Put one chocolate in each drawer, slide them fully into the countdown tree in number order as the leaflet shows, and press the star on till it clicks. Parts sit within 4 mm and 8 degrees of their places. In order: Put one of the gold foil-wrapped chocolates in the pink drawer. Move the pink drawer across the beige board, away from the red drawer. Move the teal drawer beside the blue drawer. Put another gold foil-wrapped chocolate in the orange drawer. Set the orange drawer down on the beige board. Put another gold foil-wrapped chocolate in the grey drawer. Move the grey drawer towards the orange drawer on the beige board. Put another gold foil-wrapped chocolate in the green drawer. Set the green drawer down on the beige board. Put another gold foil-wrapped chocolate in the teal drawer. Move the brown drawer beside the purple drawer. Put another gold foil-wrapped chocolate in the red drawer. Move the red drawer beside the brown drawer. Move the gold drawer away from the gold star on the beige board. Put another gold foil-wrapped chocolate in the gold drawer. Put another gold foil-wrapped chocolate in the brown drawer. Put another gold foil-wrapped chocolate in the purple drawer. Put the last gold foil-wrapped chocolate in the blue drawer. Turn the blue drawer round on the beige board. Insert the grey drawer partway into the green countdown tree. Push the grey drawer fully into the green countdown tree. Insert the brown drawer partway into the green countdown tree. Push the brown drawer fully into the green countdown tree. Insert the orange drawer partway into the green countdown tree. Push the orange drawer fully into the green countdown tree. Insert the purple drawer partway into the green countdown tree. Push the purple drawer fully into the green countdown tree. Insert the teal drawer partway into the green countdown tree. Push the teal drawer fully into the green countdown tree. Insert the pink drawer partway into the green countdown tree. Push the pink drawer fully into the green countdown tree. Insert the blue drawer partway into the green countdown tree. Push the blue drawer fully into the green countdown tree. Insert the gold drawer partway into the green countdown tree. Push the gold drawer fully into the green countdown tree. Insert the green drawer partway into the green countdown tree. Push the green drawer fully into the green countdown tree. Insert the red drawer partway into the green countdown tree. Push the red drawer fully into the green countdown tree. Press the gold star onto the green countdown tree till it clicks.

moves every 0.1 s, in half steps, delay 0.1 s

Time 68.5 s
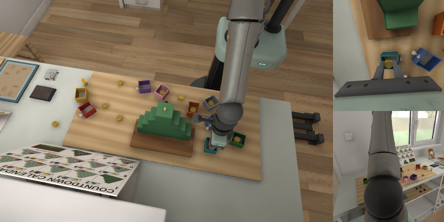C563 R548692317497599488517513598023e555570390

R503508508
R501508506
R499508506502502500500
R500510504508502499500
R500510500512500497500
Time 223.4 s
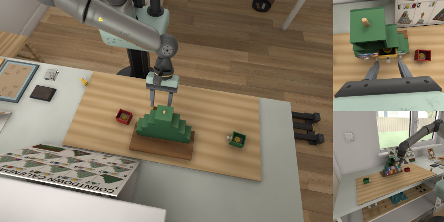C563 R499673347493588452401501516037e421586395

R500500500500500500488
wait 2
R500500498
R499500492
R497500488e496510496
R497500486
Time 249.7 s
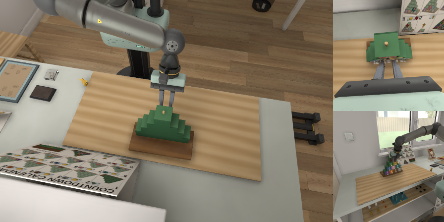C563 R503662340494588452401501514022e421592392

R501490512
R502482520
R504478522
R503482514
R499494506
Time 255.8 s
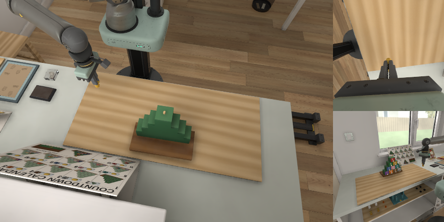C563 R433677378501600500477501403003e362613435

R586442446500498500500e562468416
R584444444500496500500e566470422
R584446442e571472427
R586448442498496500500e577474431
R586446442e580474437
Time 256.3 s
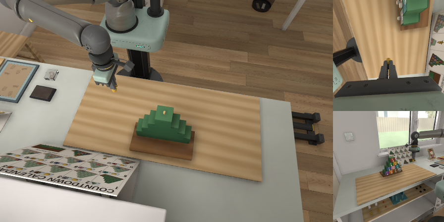C563 R459660361501600501479501402003e385602408

R586446442500496498500e584478442
R586448442e588484444
R586452442498498500500e593484449
R588454442498496502500e599486455
R586458442e602490460
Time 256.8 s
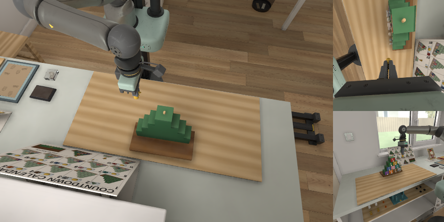C563 R483645344501600501483501401003e411597392

R584466444498498500500e602496466
R569482454498498500500e585502474
R547502468e556510481
R524512480e529510489
hold
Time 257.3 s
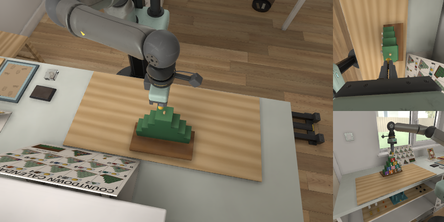C563 R501640333501600501485501401003e430598386

R500502498
hold
hold
R502506502
R504510502
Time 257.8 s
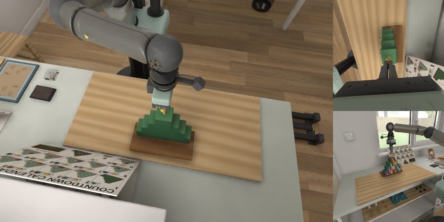C563 R502641332501600500485501401003e431599386

R504508500
hold
hold
hold
R500502500
R500504500
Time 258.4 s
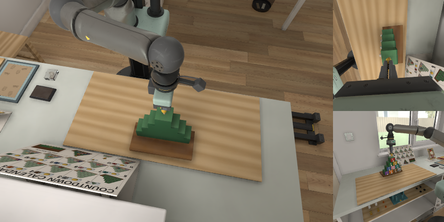C563 R503642332501600500485501401003e431599385

R500506500
R500506500
R500506500
R500508500
hold
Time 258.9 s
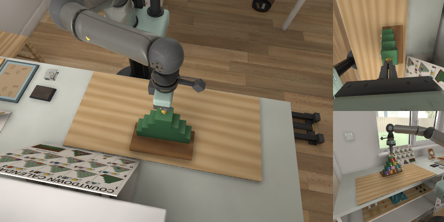C563 R503643332501600500485500401003e431599385

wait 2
R500508498
R498506498
R498506500
R500508502
hold
R502506500
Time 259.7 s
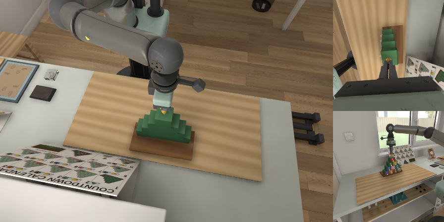C563 R503643332501600500485500401003e431599385

hold
R502508500
R502508498
R502506496
hold
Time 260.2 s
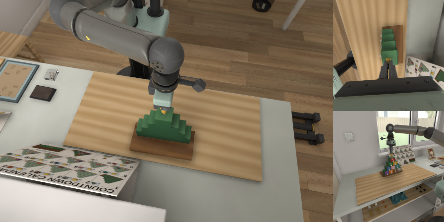C563 R503643332501600500485500401003e431599385

R500508496
R498508498
R496508498
R496506500
R494506499
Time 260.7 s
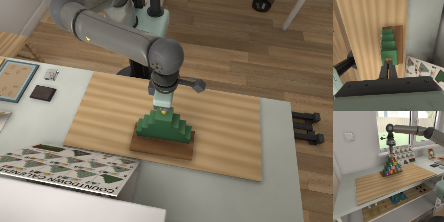C563 R503643332502600500485501401003e431599385

R494508501
R496508504
hold
R498506504
R501506506
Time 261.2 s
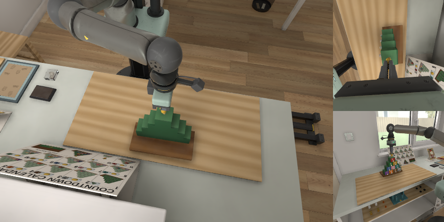C563 R502643332502600500485500401003e430599386

R504508504
R504508502
R506508501
R510508501
R510506501
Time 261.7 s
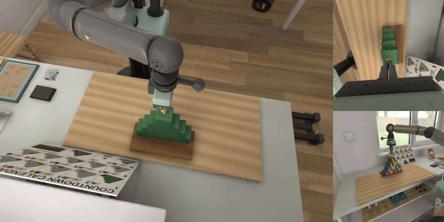C563 R503643333501600500484500401003e431598386

R506508499
R504508496
R503506494
R501508492
hold
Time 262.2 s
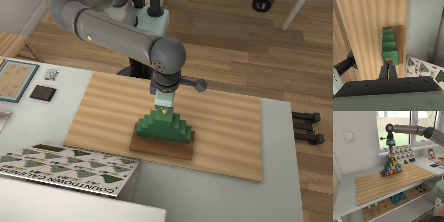C563 R504643332501600501484501401003e432599385

R499508494
R495508493
hold
R494508495
R498502500
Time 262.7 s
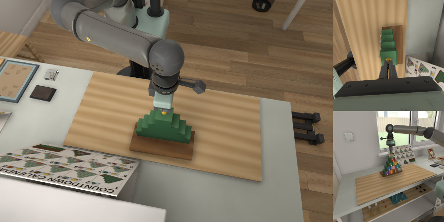C563 R503644331501600501485501401003e432599385

R498502500500500500500
R500504500
R500508500
R500510500500500500500
R500510500500500498500
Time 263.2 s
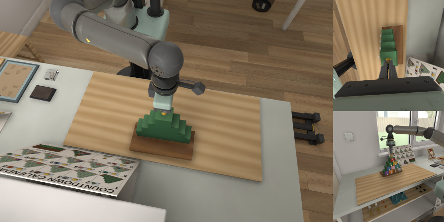C563 R503645331501600501485501401003e431600385

R500510500
R500510500
R500512500
R500514500
R500512500
R500512500502500502500
hold
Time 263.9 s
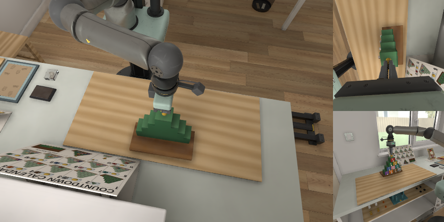C563 R503646331502600501485501401003e431600385

R500510498
R500500498500500500500
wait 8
R500498500
hold
hold
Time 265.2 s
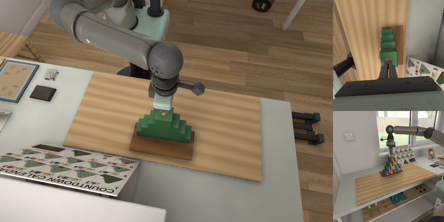C563 R503646331502600501485501401003e431599385

R500498500500500500540
R500498500500500500540
R500498500500500500540
R500500500500500500521
hold
hold
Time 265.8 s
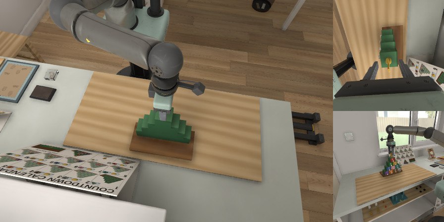C563 R503646331502600501485501401060e431599385

R500494500
R500480500
R502464500
R502452500
R501448510
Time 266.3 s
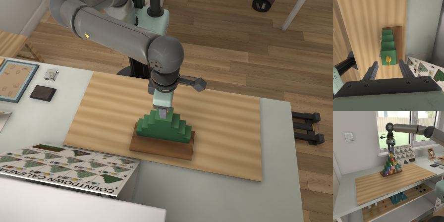C563 R503640331502600501485501401060e432597386

R503450526
R509460549e492460523
R513476574e477456530
R514490588e471464527
R514498588e472474523
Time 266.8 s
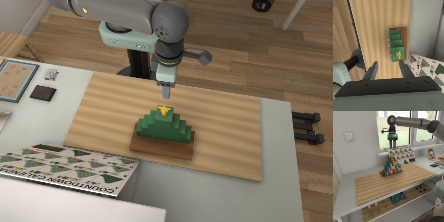C563 R506629347502600500485500401060e429586393

R513500578e478480520
R508500561e485486515
R506500539
hold
hold
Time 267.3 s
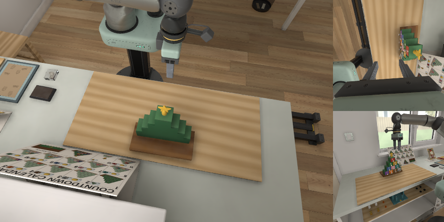C563 R508629361502600500484500401060e425582397

hold
hold
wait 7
R500500502
hold
R500500500
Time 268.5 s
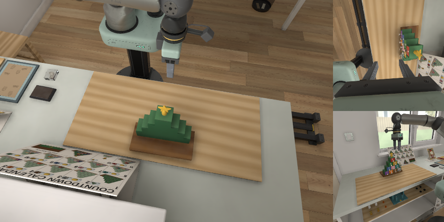C563 R508629361502600501485501401060e425582397

hold
hold
hold
hold
hold
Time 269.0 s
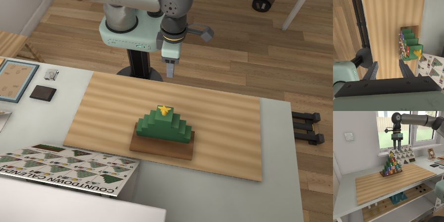C563 R508629361502600501485501401060e425582397

done
